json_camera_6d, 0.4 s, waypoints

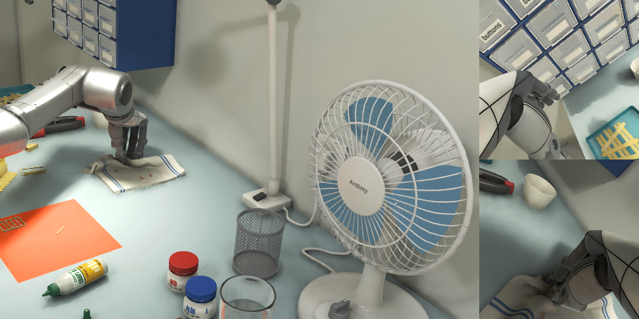R -259 -5 1310, -9 88 46, 25 -43 87, 0, tips 16 38 135, 27 53 135, 9 55 136, -11 51 132. L -603 -411 1489, -10 89 44, -79 20 -58, 104, tips 9 10 133, 25 -112 135, 7 -113 135, -11 -113 131. Camera 618, 9 -89 -44
{"right": {"position": [-0.259, -0.005, 1.310], "rotation": [-0.963, -0.197, 0.182, 0.251, -0.430, 0.867], "gripper": 0.000, "thumb": [0.016, 0.038, 0.135], "index": [0.027, 0.053, 0.135], "middle": [0.009, 0.055, 0.136], "ring": [-0.011, 0.051, 0.132]}, "left": {"position": [-0.603, -0.411, 1.489], "rotation": [0.607, 0.404, -0.684, -0.789, 0.201, -0.581], "gripper": 0.104, "thumb": [0.009, 0.010, 0.133], "index": [0.025, -0.112, 0.135], "middle": [0.007, -0.113, 0.135], "ring": [-0.011, -0.113, 0.131]}}

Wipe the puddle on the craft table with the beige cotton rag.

{"right": {"position": [-0.224, 0.018, 1.274], "rotation": [-0.963, -0.197, 0.182, 0.252, -0.429, 0.868], "gripper": 0.000, "thumb": [0.021, 0.078, 0.116], "index": [0.018, 0.031, 0.124], "middle": [0.005, 0.041, 0.128], "ring": [-0.011, 0.051, 0.132]}, "left": {"position": [-0.603, -0.411, 1.489], "rotation": [0.607, 0.404, -0.684, -0.789, 0.202, -0.580], "gripper": 0.104, "thumb": [0.009, 0.010, 0.133], "index": [0.025, -0.112, 0.135], "middle": [0.007, -0.113, 0.135], "ring": [-0.011, -0.113, 0.131]}}
